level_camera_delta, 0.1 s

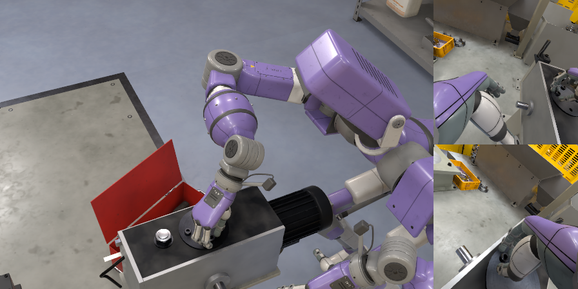R 35 1050 740, 1 100 0, -70 1 -71, 18, tips 14 30 124, 25 65 125, 5 62 124, -10 44 56. L 223 1014 628, -38 67 64, 68 -27 68, 96, tips 15 12 123, 21 -106 124, 4 -106 125, -13 -107 122. Camera 1690, 3 71 70, 100 -4 0

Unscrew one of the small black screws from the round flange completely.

R500501499501553500501t501501500i500500501m500500500r500500500 L500500500500500500500
